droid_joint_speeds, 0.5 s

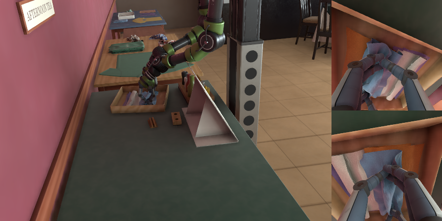R joints -12 -15 86 -27 -36 -137, 400 -182 43, 2 1 -100, -97 23 -2, 0, tips 0 -5 146, 12 0 145, -12 5 147. L joints -41 0 70 -49 -40 -101, 444 -23 45, 16 -10 -98, 98 9 15, 0, tips 0 -3 143, 12 -14 147, -12 -15 144. Torso joints 840. Base. Camera 467 1622 743, -7 -90 -42, -99 11 -7

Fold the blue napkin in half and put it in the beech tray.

[0.02, -0.03, 0.08, 0.07, -0.04, -0.07, 1.00, 0.000, 0.000, 0.000, 0.000, 0.000, 0.000, 0.000, 0.000, 0.000, -0.01, -0.03, 0.07, 0.03, -0.04, -0.03, 1.00, 0.000, 0.000, 0.000, 0.000, 0.000, 0.000, 0.000, 0.000, 0.000, 0.000, 0.000, 0.000, 0.000]
